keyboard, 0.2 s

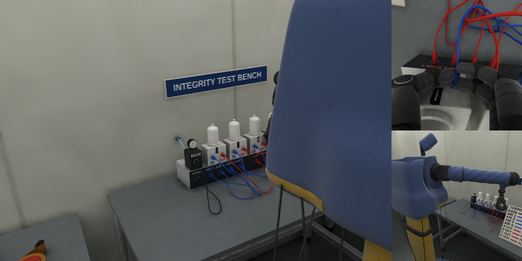R 400 658 1633, -5 100 7, -87 -1 -50, 4, tips 0 -15 159, 15 10 160, -15 12 160. Base. Camera 799, -2 32 95, 100 6 0

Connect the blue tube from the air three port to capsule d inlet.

> r1 x4 thumb 0 -6 4 index 0 6 3 middle 0 5 3
